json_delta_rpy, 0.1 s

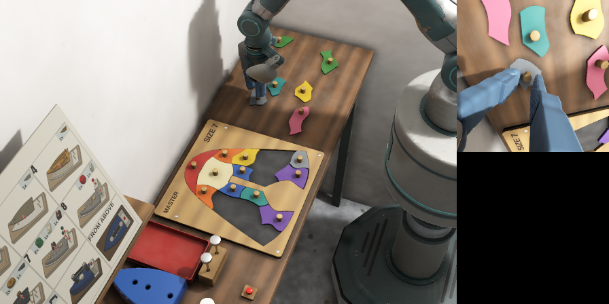R 544 33 43, -5 3 -100, -86 50 6, 22. Camera 76 1197 1336, 28 -56 -78, -92 -39 -5

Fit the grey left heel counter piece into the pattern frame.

{"arm": {"position": {"x": -0.2, "y": 0.0, "z": -1.6}}}
